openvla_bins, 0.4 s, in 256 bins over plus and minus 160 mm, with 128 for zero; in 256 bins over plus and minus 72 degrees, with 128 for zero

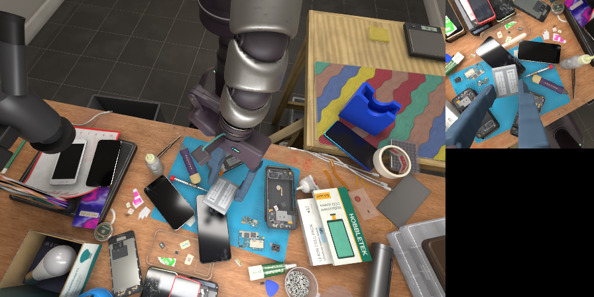R -18 74 559, -22 62 75, -85 -51 17, 61. Camera 617, 2 -43 -90

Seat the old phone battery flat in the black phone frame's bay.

146 93 145 132 141 150 113
